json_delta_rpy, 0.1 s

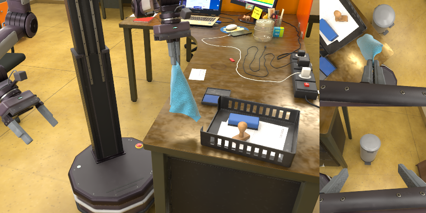R 449 -293 911, 56 41 -72, 74 -64 21, 110. L 445 159 1025, 27 -4 -96, -1 -100 4, 2. Camera 1209 -262 1403, -76 36 -54, 45 89 -4

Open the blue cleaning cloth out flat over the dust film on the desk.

{"left": {"grip": 0.00}}
